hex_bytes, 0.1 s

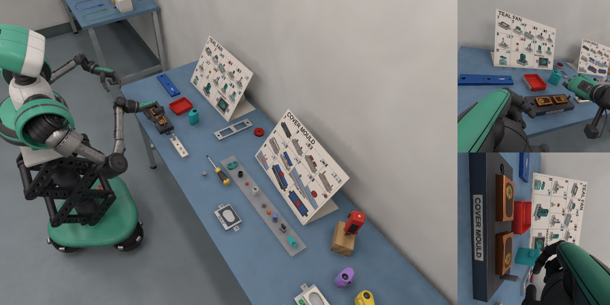R -329 1153 1167, 71 62 -33, 49 -10 87, 9, tips 18 29 107, 19 63 108, 7 45 65, -10 42 57, -22 41 52. L -598 1089 1328, 37 58 -73, -89 0 -45, 29, tips 15 -16 125, 15 -77 125, 6 -44 75, -10 -40 66, -22 -39 60. Base. Camera 1237, 1 77 63, 100 -1 0

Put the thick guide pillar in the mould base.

7D07D681280E8C9819B5A7F17DC80A7FE82B7FC8007FB81280180581D80B7F382682E7B08717E9800810C7D800800800800800800800800800800800800800800800800800800
